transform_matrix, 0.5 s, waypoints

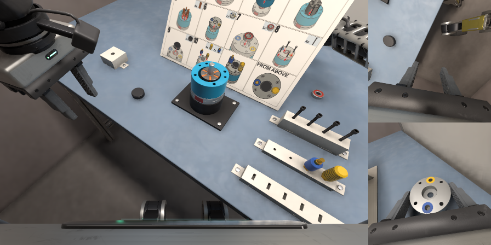R 725 -318 18, 74 46 -48, 53 -85 0, 85. L 313 199 123, 0 0 -100, -93 36 0, 50. Base. Head 0 57. Camera 110 0 364, 54 0 -84, 0 -100 0
right matrix: 0.410 0.528 0.744 0.725 0.253 -0.849 0.463 -0.318 0.876 -0.002 -0.482 0.018; gripper: 0.085
left matrix: -0.362 -0.932 -0.002 0.313 -0.932 0.362 -0.001 0.199 0.002 0.001 -1.000 0.123; gripper: 0.050
base: 0.000 0.000 0.000
head: 0.000 1.000

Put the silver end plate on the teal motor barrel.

right matrix: 0.411 0.526 0.745 0.717 0.256 -0.851 0.459 -0.323 0.875 0.001 -0.484 0.038; gripper: 0.075
base: -0.001 0.000 0.000
head: 0.000 0.998
